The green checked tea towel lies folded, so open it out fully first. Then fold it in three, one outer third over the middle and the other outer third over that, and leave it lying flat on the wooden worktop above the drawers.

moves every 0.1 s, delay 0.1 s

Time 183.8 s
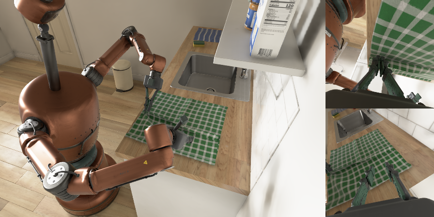C542 R521669396543569558580500440039e414657338 L475690464474566429594500466002e444639586

L503502506480499506500
L502501503487499504500
L500501501491500503500e499511505
L500501501493500503500e501517506
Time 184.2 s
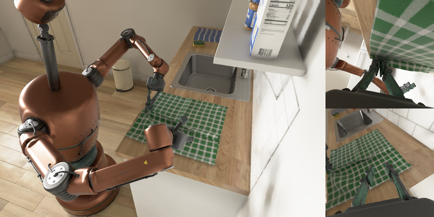C542 R521669396543569558580500440039e414657338 L476691466471550418594500467002e442643589

L501501502495500502500
L500501502496500501500
hold
hold
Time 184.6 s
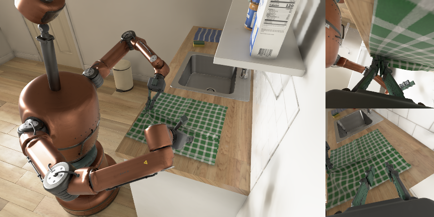C542 R521669396543569558580500440039e414657338 L476691466470545416594500467002e442647591

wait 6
L500499500
hold
hold
hold
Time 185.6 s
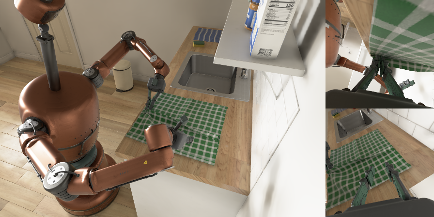C542 R521669396543569558580500440039e414657338 L476691466470545416594500467002e442647591

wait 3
R496505508494498500461
R493511518487495500500
R488518531479492500500
R485524539473489500500
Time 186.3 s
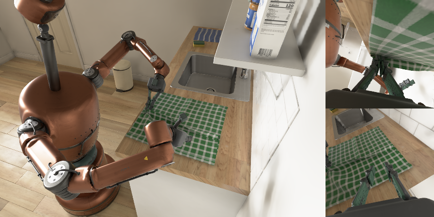C542 R519672400541575553583494444028e415655340 L476691466470545416594500467002e442647591

R483527544469488500500
R483529546468488501500
R487528547469491503500
R491527547472494504500
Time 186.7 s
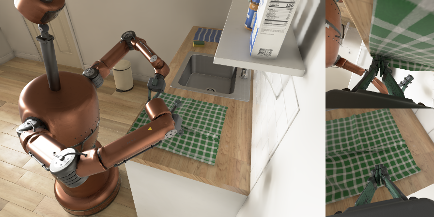C542 R515681413535589531589480459000e421647350 L476691466470545416594500467002e442647591

R496525548476497506500
R501522547479499507500
R507518544483501506500
R513513539486502504500
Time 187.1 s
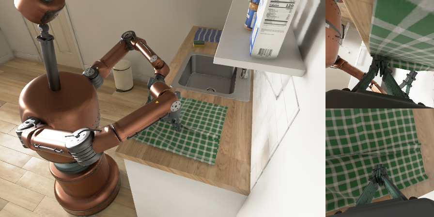C542 R515688428527596509591477466000e430642369 L476691466470545416594500467002e442647591

R519508534489502501500
R524504528490502499500
R529501520492501495500
R533501511493501492500
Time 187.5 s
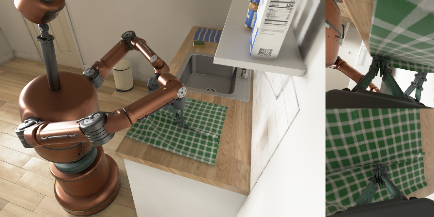C542 R522691437526597498591475467000e436641387 L476691466470545416594500467002e442647591

R538500500494500488500
R541501491495500486500
R544501485495500485500
R545500483495500484500
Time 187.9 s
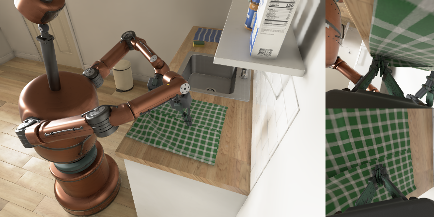C542 R534691436537592492587462469000e437642394 L476691466470545416594500467002e442647591

R545500482496500483500
R545499482496500483500
R545499482497500482500
R544498483497500482500
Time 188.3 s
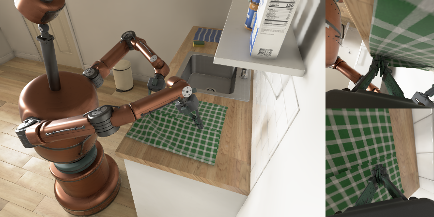C542 R547691431552585487579447471000e438644396 L476691466470545416594500467002e442647591

R539496491499499482500
R532492500501499483500
R516482512504498486500
R500473521506497489500
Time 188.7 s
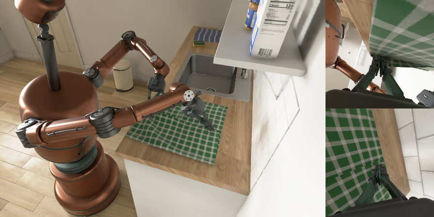C542 R558689429566574487570434472000e439646395 L476691466470545416594500467002e442647591

R488467523506497494500
R482468520506497497500
R485478513
R491488506
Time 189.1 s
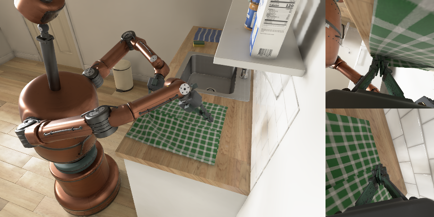C542 R554680436570571494567432470000e436640391 L476691466470545416594500467002e442647591

hold
hold
hold
hold
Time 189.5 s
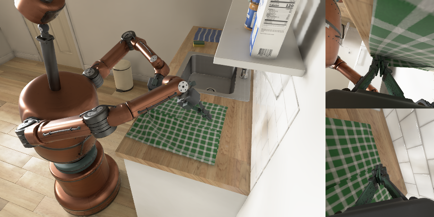C542 R553679436570571494567432469000e436640391 L476691466470545416594500467002e442647591

L499500500500500500540
L499500500500500500540
L499500500500500500540
L499499500500500500539
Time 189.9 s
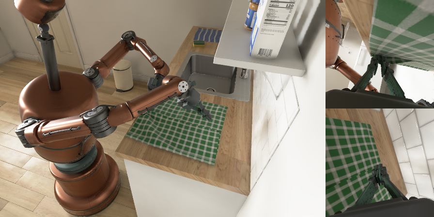C542 R553679436570571495567432469000e436640391 L476692466470545416594500467018e442647591

hold
hold
hold
hold
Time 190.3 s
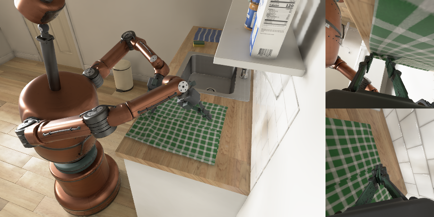C542 R553679436570571495567432469000e436640391 L476691466470545416594500467049e442647591

L501498502
L505491511e495507506
R497499500500500500540 L510482523501499500500e489508510
R483495502501500502540 L520472539502498500500e484511514
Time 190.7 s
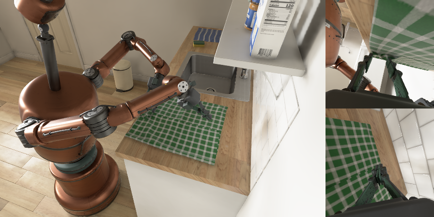C542 R553679436570571495567432469000e436640391 L477690469470545416594500467049e440648592

R466489505503499505540 L529465550502497500500e482506513
R444482507505498508540 L540464554503495500500e487504509
R428478510506498511536 L548467554505493499500
R418477514507497513500 L557473548506490500500
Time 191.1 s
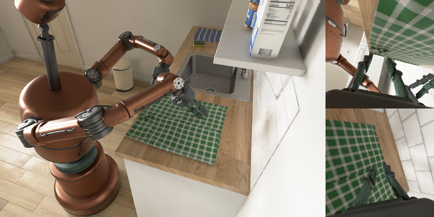C542 R540675438566575498571437468032e432634382 L488679484475548416596501472049e436649595

R413478519507497515500e476473469 L564480541507489500500
R413483526508497516500 L570488527507488500500
R414488533507497516500 L576495514507488499500
R417493540507497516500 L580502500508487499500
